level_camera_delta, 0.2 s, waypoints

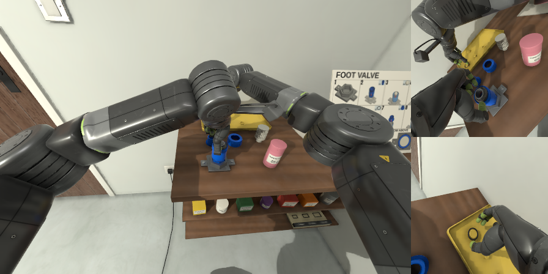R 44 309 549, 0 100 0, -53 0 85, 49, tips 15 15 124, 24 79 126, 6 79 125, -10 40 66, -21 39 60. L 53 273 312, 0 100 0, -21 0 -98, 27, tips 16 -18 106, 16 -76 108, 6 -44 74, -10 -40 66, -21 -39 60. Base. Head -8 22. Camera 1195, 2 62 79, 100 -4 0

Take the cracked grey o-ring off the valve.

R500500500500500500499t500500500i500500500m500500500r500500499l500500500 L500502500500500500501t500500500i500500500m500500500r500500500l500500500
